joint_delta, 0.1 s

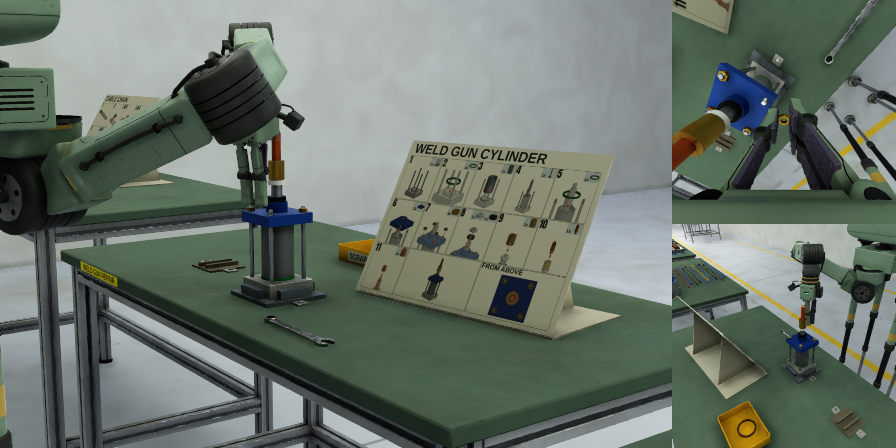R joints 67 110 -65 122 -61 92 118, 599 24 194, 8 9 -99, -83 -54 -12, 13. Torso joints 570. Base. Camera -193 -1353 408, 56 81 -17, 82 -57 0

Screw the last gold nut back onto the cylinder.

R466493493458480516525497 B500500500
